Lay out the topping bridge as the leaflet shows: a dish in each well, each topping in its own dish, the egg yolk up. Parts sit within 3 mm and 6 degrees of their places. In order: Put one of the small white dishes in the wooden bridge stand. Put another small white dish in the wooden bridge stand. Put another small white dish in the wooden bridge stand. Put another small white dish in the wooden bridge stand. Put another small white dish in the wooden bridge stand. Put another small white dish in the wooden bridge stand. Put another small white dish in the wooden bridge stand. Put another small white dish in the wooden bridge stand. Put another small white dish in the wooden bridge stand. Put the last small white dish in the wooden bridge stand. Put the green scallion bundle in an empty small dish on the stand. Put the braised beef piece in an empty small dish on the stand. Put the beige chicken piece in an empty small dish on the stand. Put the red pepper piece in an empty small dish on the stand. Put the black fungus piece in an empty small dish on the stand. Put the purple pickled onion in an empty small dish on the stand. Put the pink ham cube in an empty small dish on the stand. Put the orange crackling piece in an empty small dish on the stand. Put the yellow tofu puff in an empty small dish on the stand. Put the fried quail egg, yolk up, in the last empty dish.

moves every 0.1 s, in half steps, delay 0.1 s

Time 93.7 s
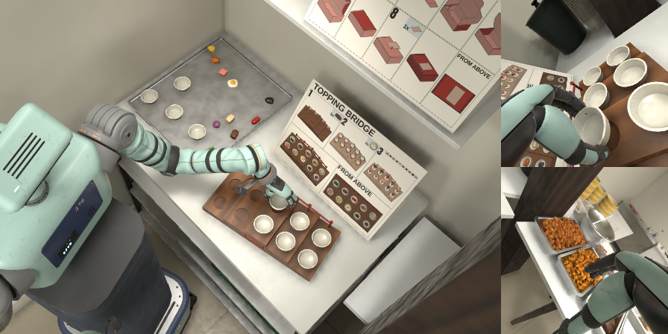C562 R457792274500600501590501456081t513490603i518589604m503589605e382742232 L533839401500600500406500533046t513491604i518432605m503432605e451831430

L499510502
hold
hold
L497498500
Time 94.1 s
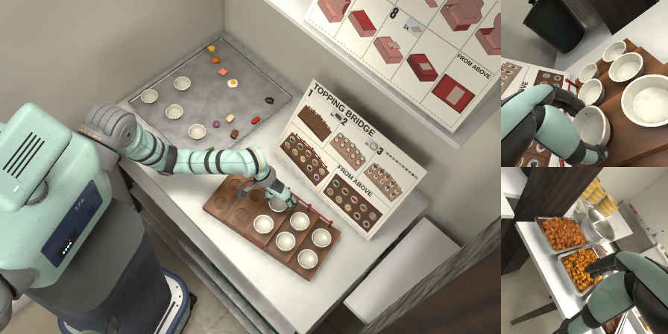C562 R457792274500600501590501456081t513490603i518589604m503589605e382742232 L533842401500600500406500533046t513491604i518432605m503432605e450831431

hold
L499498502
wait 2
L500498500
L500502500
L499504502
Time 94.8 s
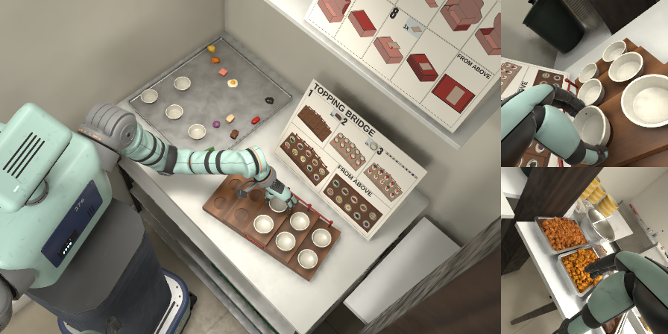C562 R457792274500600501590501456081t513490603i518589604m503589605e382742232 L533842401500600500406500533046t513491604i518432605m503432605e450831431

L497504500
L497504500
L497504500
L497504500
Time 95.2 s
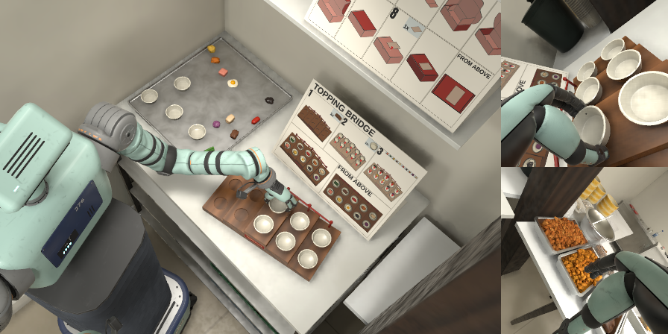C562 R457792274500600501590501456081t513490603i518589604m503589605e382742232 L533844401500600500406500533046t513491604i518432605m503432605e449831431

hold
hold
Lt499492500i500506500m500503500
Lt500497500i500502500m500501500
Lt500501500i500499500m500499500
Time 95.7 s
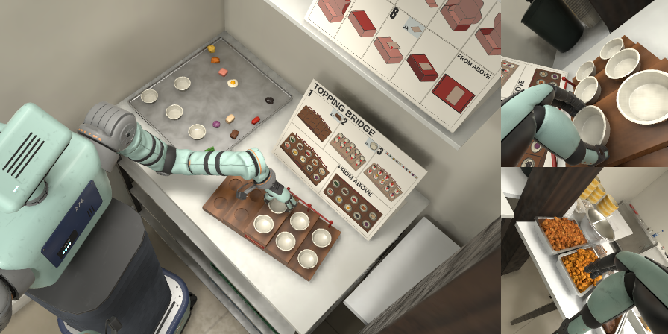C562 R457792274500600501590501456081t513490603i518589604m503589605e382742232 L533844401500600500406500533046t512491604i518432605m503432605e449831431

Lt501501500i500499500
L499498502t500502500i500498500m500498500
L499498502t500502500i500498500m500497500
Lt500505500i500494500m500494500
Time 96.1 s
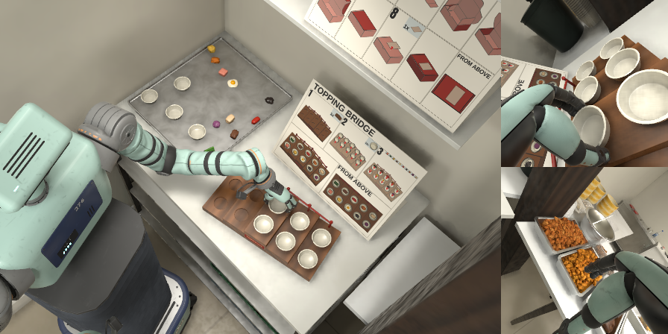C562 R457792274500600501590501456081t513490603i518589604m503589605e382742232 L533845401500600500406500533050t512493604i518430605m503430605e449831431

Lt500506500i500492500m500492500
Li500494500
hold
hold
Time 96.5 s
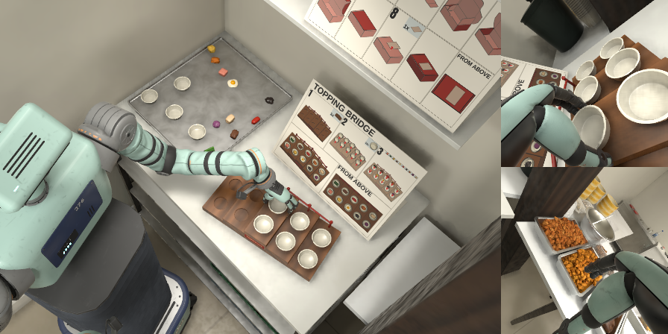C562 R457792274500600501590501456081t513490603i518589604m503589605e382742232 L533845401500600500406500533064t512499604i518423605m503422605e449831431

hold
L499490502t500502500i500498500m501498500
L497484500
L497476500i500498500
L498466499
